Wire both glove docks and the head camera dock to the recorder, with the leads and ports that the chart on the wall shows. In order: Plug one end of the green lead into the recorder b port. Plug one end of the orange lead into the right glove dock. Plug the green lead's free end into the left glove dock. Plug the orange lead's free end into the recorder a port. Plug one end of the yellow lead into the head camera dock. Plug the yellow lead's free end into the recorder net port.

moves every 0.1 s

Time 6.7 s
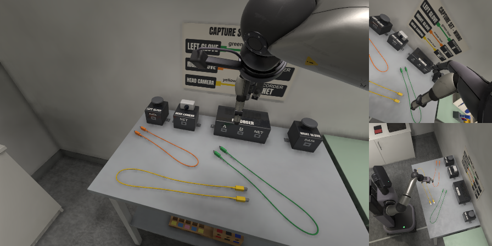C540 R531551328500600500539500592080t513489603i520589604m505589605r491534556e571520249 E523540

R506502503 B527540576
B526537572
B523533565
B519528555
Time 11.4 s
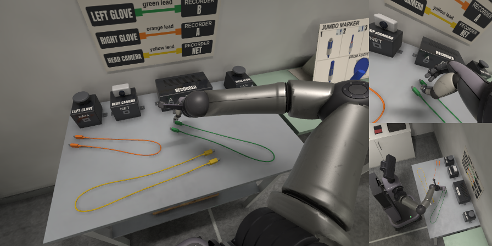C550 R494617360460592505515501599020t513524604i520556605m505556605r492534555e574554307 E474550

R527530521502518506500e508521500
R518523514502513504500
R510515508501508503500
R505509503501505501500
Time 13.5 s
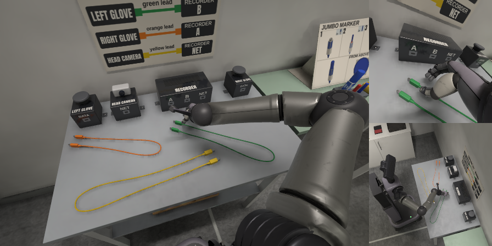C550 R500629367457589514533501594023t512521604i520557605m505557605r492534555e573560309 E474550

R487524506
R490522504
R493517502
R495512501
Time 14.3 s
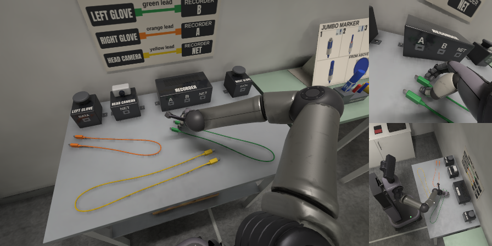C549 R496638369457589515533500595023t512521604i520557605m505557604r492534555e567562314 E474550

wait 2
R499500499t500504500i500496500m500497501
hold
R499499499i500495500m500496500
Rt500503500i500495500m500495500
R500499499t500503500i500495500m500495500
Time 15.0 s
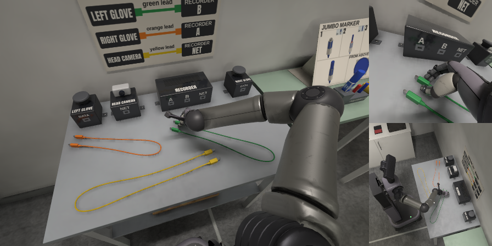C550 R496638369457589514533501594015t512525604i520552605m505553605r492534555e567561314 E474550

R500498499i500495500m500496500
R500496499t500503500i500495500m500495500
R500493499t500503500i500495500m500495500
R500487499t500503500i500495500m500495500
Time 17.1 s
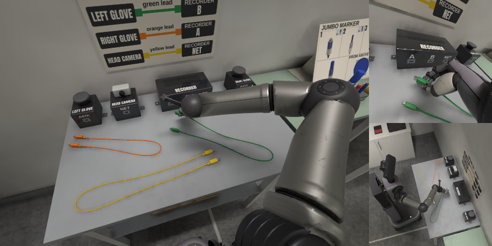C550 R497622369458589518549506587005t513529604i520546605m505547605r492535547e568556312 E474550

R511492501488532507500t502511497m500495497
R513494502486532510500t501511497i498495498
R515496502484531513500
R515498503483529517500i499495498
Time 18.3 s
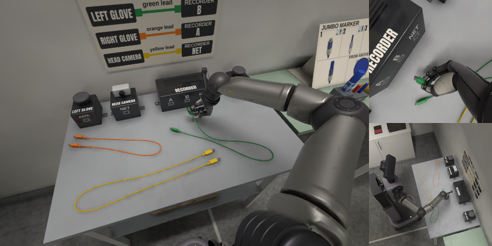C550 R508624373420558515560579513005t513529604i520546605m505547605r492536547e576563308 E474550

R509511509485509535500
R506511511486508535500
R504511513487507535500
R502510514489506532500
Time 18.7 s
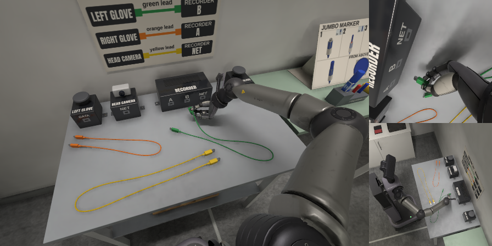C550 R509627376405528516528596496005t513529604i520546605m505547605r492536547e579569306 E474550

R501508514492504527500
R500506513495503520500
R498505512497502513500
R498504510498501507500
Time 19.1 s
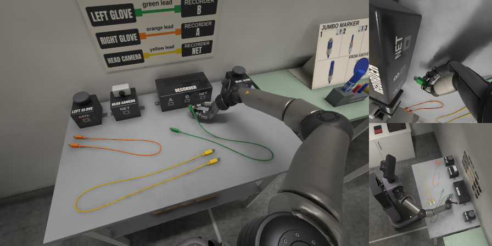C550 R509629380402508518507599490005t513529604i520546605m505547605r492536547e577574308 E474550

R497502508m500496498
R498501505
hold
hold
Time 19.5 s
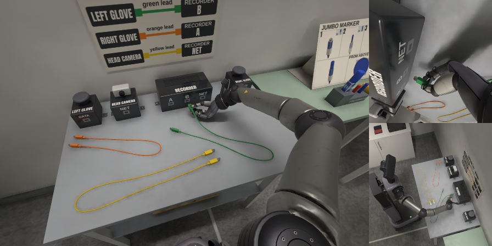C550 R509629382402507518505599489005t513529604i520546605m506547605r492536547e575575310 E474550

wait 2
R498501503501501500500
R497502506502502500500
R495503510503503500500e495509503
R495503511504503500500
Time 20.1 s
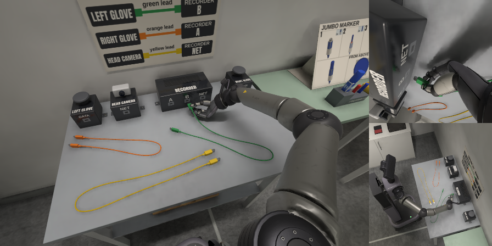C550 R508630384402506519505599490005t513529604i520546605m506547605r492536547e574576311 E474550

R496502510
R496501510
R497500508
R497499507e494507503
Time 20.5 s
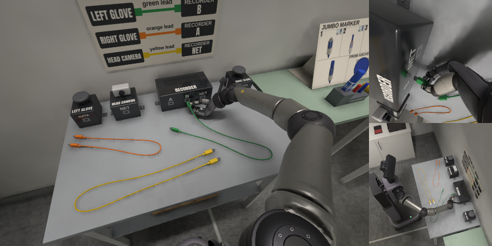C550 R507630387402506521504600493005t513529604i520546605m506547605r492536547e572577312 E474550

R498499506
R498499505
R498499504
R498499504
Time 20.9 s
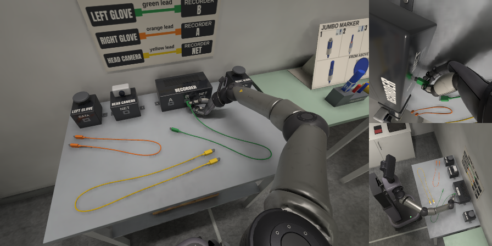C550 R507631389402506521504600493005t512529604i520546605m506547605r492536547e570579313 E474550

Rt503511496
R498499503
hold
hold
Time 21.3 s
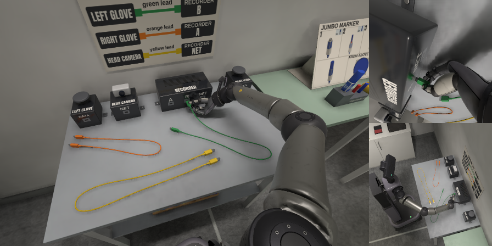C549 R507631390402506521504600493005t511529604i520546605m506547605r492536547e569580313 E474550

hold
R497499502t505513496i498494498m499494498
R497498503t506520492i498490496m499491496
R496498505t506523490i497489495m499489495
R495498507i497488495
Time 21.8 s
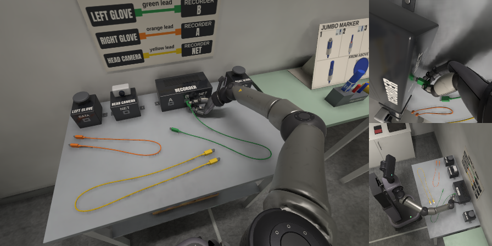C549 R506631390402506521504600493004t511530604i520546605m506547605r492536547e569580314 E474550

R494497509
R494497511m498489494
R494497511e490505505
R494497511e490507505
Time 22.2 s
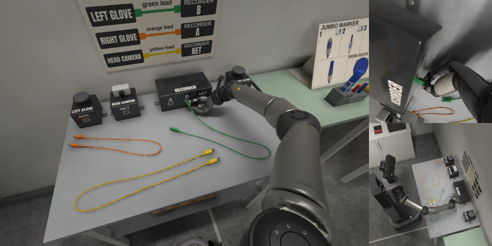C549 R506631392402506521505600492003t510530603i518546605m507547605r492536547e567580315 E474550

R494497510e491509505
R494497510t509522491m497488494
Rt506521492m497489495
hold
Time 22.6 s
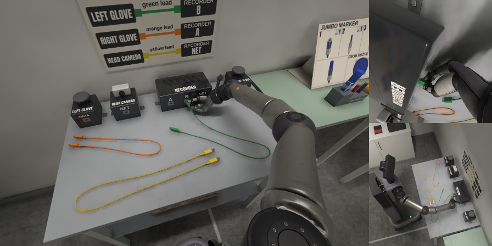C549 R505630393402506521505600492003t508531603i518546605m506547605r492536547e565582316 E474550

R495497507
hold
hold
hold
R496497501
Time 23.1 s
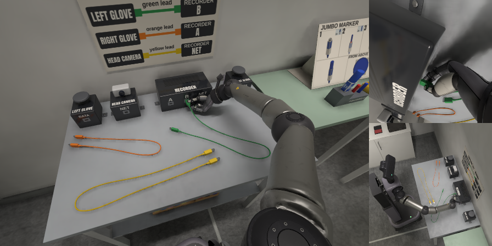C549 R505630393402506521505600492003t506531603i518546606m505548605r492536547e565582316 E474550

R497498497
R498498495
R498499493
hold
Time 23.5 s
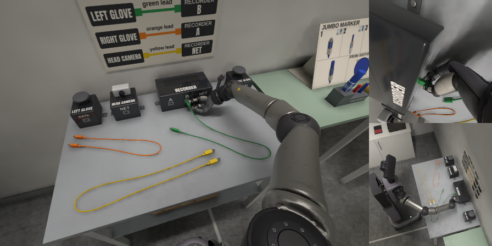C550 R506630392403506522504600493004t508531603i519547606m505548605r492536547e567582314 E474550

hold
hold
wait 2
R499498497t503511496i500493497m500494497
R499497498t499500500i500499500m500499500
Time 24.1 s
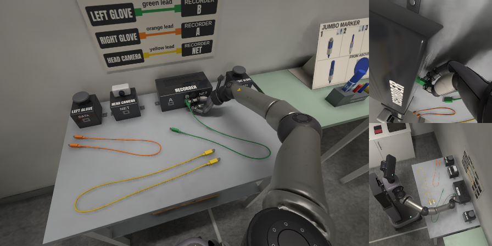C550 R506630391403506522504600493004t509530604i519547606m505548605r492536547e568581313 E474550

R501497497t500498500i500502500m500502500
R504497497t500497500i499503500m499503500
R512497495t500496500i499503500m500504500
R518495494t501493500i499509499m500508499r500499502
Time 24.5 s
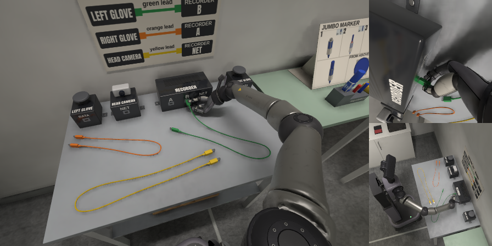C550 R507630391402506521504600493010t508528604i519550606m505551606r492536547e569581313 E474550

R515483489t502494500i500509499r500499504
R504471484501499500500t503496500i501506499r500498505
R481466476506494497500t503498501i501502500r500499505
R459469471511488494500r500499505
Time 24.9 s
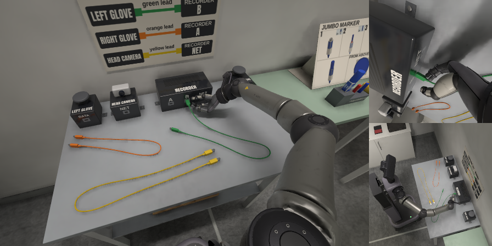C550 R509624387402506520505600494023t511522604i519558605m505558605r492534552e575578310 E474550

R443477468516483491500
R434485469519482490500m500499500
R432491470521482488500
R431494471522482487500
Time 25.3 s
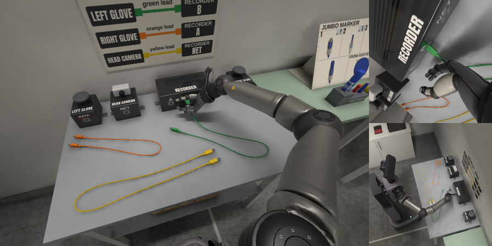C550 R491618378401514505515598513023t512521605i519557605m505558605r492534555e573575311 E474550

R432496472523483486500
R432496473524483485500
R433497475525484484500
R434497476526484483500
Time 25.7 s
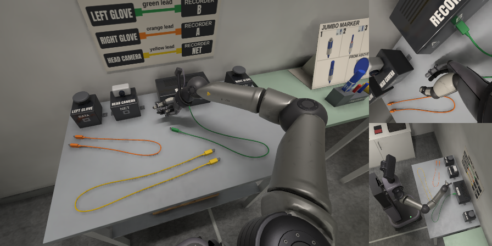C550 R471618369405530493524588540023t512521605i519557605m505557605r492534555e564570316 E474550

R435497477527485482500e451482518
R436498477527485482500
R435499478527485481500
R435499478526485481500
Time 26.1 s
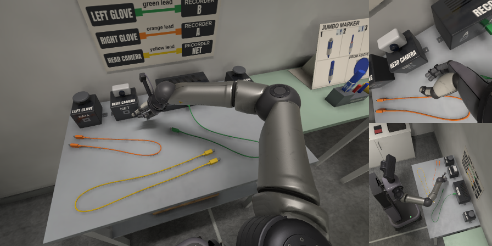C550 R452619363414550489531568566023t512521605i519557605m505557605r492534555e549565321 E474550

R434499479526485481500
R434499480526485481500
R433500480525485481500
R432501481525484481500
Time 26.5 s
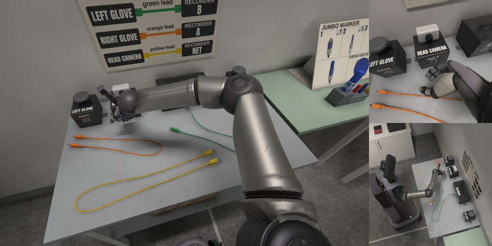C550 R433620357428569492530541586023t512521605i519557605m505557605r492534555e527560322 E474550

R432503481524483481500
R434504481523482481500
R441506483520483483500
R450506485516484485500
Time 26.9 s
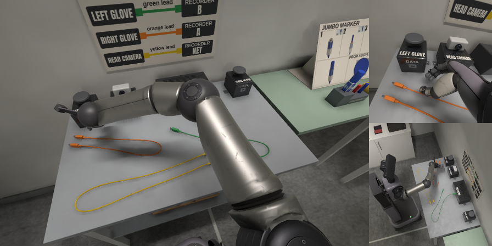C550 R413622352444583498518514597023t512521605i519557605m505557605r492534555e504560317 E474550

R464506489512487489500
R475506492509490492500
R486506495506494495500
R492505497
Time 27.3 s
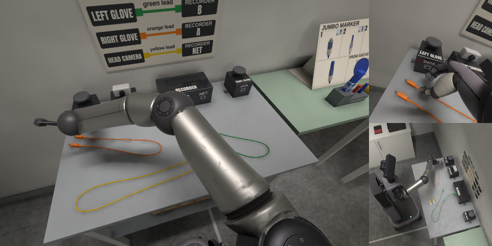C550 R404624350454589501507502600023t512521605i519557605m505557605r492534555e494563311 E474550

hold
hold
hold
hold
hold
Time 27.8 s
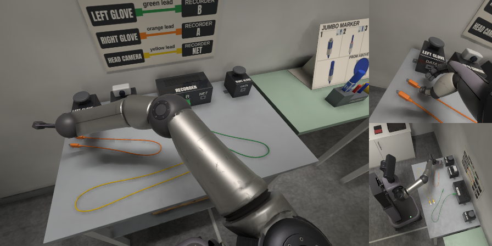C550 R403625350454589502506501600023t512521605i519557605m505557605r492534555e493564311 E474550

hold
hold
R501499499
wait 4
R496505500
R492512502
R488521503
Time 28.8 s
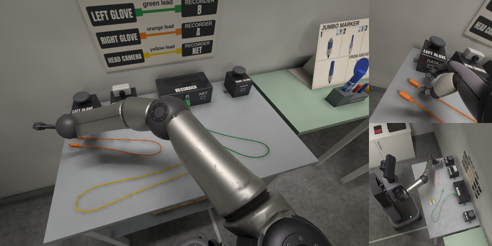C550 R402627350455589502506501600023t512521605i519557605m505557605r492534555e492565310 E474550

R486526504
R488527503500499500500
R490524502
R493518501
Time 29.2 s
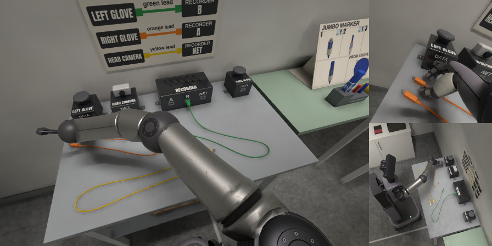C550 R398635351455589502505501600023t512521605i519557605m505557605r492534555e487572307 E474550

R495513500
hold
hold
hold
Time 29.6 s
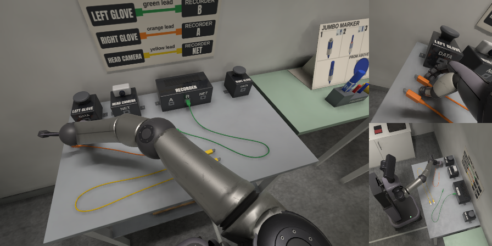C550 R398637351455589502505501600023t512521605i519557605m505557605r492534555e485576305 E474550

hold
Rt501505500i501496500m500496500
Rt501506500
Ri500495500m500495500
Rt500505500i500495500m500495500
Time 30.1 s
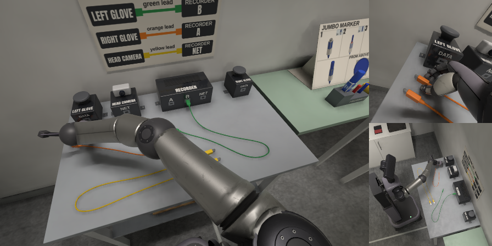C550 R398637351455589502505501600015t513526605i520554605m505553605r492534555e485576305 E474550

Rt500505500i500495500m500495500
Rt500505500i500495500m500495500
Rt500505500i500495500m500495500
Rt500502499i500499500m500499500
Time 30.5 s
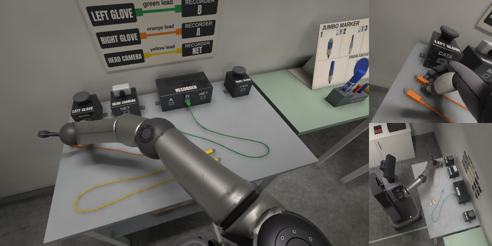C550 R398637351455589502505501600007t513529605i520549606m505549606r492534555e485576305 E474550

Rt501509496i499496498m500497498r500500499
Rt501516493i498494497m500494496r500500497
Rt502520492i498491496m499492495
Rt502518493
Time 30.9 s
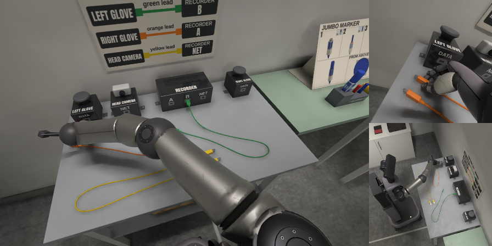C550 R398637351455589502505501600005t513531604i520549605m505549605r492534553e485576305 E474550

Rr500500498
Rr500500498
R500498499r500500498
R500496499
R500493499r500500498
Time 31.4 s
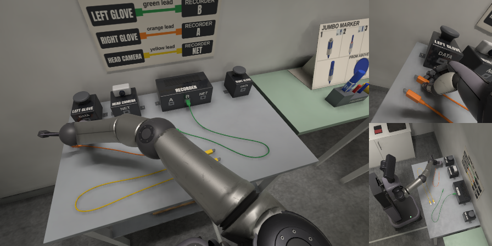C550 R397637351455589502505501600004t513532604i520549605m504548604r492534550e485576305 E474550

R501487498
R501481497
R501474496r500501498
R501470496
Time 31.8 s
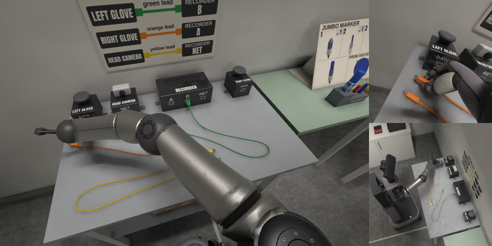C550 R398633351454589502505501600004t513532604i520549605m504548604r492534549e486572306 E474550

R501472497
R501475498
R501483499t501517494r500501499
R500489499
